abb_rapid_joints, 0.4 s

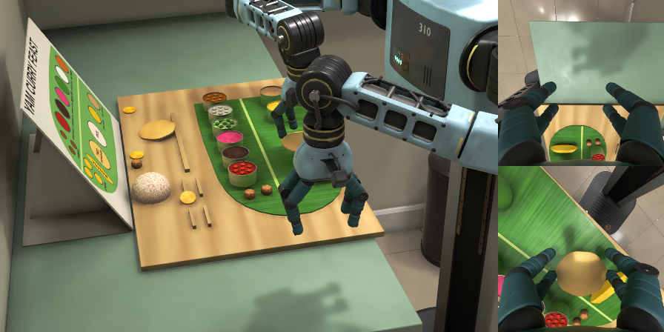R joints 89 30 -85 123 97 -98 -30, 314 -60 69, -10 -7 -99, -55 83 -1, 69, tips 19 -43 132, 19 41 131, -19 46 131, -19 -45 131. L joints 91 64 -76 108 94 -104 -146, 449 290 129, 0 0 -100, 99 -17 0, 69, tips 18 43 131, 19 -43 131, -19 -43 131, -19 42 131. Torso joints 659. Base. Camera 911 1238 843, -29 -81 -51, -93 36 -3
T_ROB_R: MoveAbsJ [88.7,30.0,-84.9,123.2,97.3,-98.3,-29.7], vmax, fine, tool0;
T_ROB_R: g_MoveTo 68.6;
T_ROB_R: Set_thumb [18.8,-43.5,131.5];
T_ROB_R: Set_index [18.6,41.3,131.3];
T_ROB_R: Set_middle [-18.6,46.1,130.8];
T_ROB_R: Set_ring [-18.6,-45.2,130.7];
T_ROB_L: MoveAbsJ [90.9,64.4,-76.3,107.5,94.4,-103.7,-146.2], vmax, fine, tool0;
T_ROB_L: g_MoveTo 69.3;
T_ROB_L: Set_thumb [18.2,42.8,131.2];
T_ROB_L: Set_index [18.6,-42.7,131.4];
T_ROB_L: Set_middle [-18.6,-42.8,131.0];
T_ROB_L: Set_ring [-18.6,42.3,130.9];
Set_torso [659.4];
Set_base [0.0,0.0,0.0];

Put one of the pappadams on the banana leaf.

T_ROB_R: MoveAbsJ [88.4,29.6,-84.9,124.0,97.1,-98.0,-29.9], vmax, fine, tool0;
T_ROB_R: g_MoveTo 68.9;
T_ROB_R: Set_thumb [18.8,-44.4,131.5];
T_ROB_R: Set_index [18.6,41.1,131.3];
T_ROB_R: Set_middle [-18.6,40.9,131.0];
T_ROB_R: Set_ring [-18.6,-39.3,130.8];
T_ROB_L: MoveAbsJ [90.9,64.5,-76.3,107.6,94.4,-103.6,-146.2], vmax, fine, tool0;
T_ROB_L: g_MoveTo 69.5;
T_ROB_L: Set_index [18.6,-43.0,131.3];
T_ROB_L: Set_middle [-18.6,-43.3,130.9];
T_ROB_L: Set_ring [-18.6,43.3,130.8];
Set_base [-0.1,0.0,0.0];
